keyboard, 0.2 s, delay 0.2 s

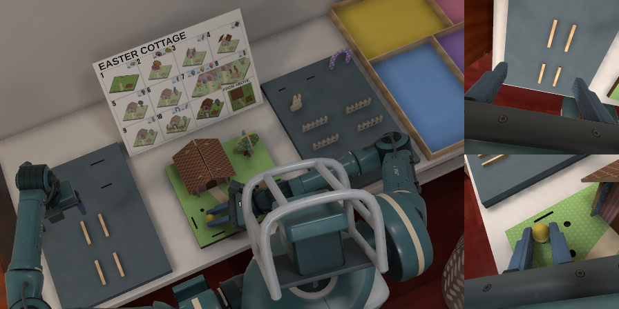R -115 1564 651, -83 56 -6, -8 -1 100, 22. L -457 1397 588, 0 100 0, 91 0 41, 90. Base. Camera 1614, -4 88 47, 100 4 0

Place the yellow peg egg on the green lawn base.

R> a1 f3 s1 j1 x22
